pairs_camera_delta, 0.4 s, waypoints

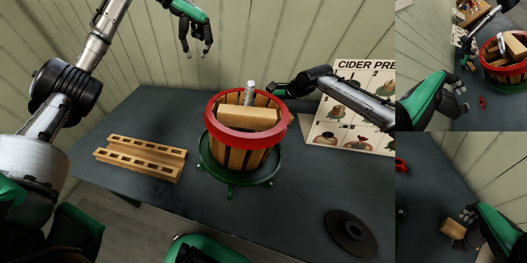R 324 -78 583, 11 73 67, -5 -67 74, 56, tips 15 11 125, 21 82 126, 4 82 125, -13 83 122, -27 85 109. L -1 -250 428, 9 67 74, -100 8 4, 26, tips 14 -22 124, 24 -62 125, 7 -62 125, -10 -42 56, -21 -41 51. Base. Camera 468, -9 -67 -74

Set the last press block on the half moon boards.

R: position x=+2 y=+14 z=+15 rotation rx=+0.1 ry=+0.0 rz=+0.0 grip=+1 thumb thumb_x=+0 thumb_y=+0 thumb_z=+0 index index_x=+0 index_y=+0 index_z=+0 middle middle_x=+0 middle_y=+0 middle_z=+0 ring ring_x=+0 ring_y=+0 ring_z=+0 little little_x=+0 little_y=+0 little_z=+0 | L: position x=+0 y=+0 z=+0 grip=+1 thumb thumb_x=+0 thumb_y=+0 thumb_z=+0 index index_x=+0 index_y=-1 index_z=+0 middle middle_x=+0 middle_y=+0 middle_z=+0 ring ring_x=+0 ring_y=+0 ring_z=+0 little little_x=+0 little_y=+1 little_z=+1 | base forward=+0 left=+0 turn_left=+0.0
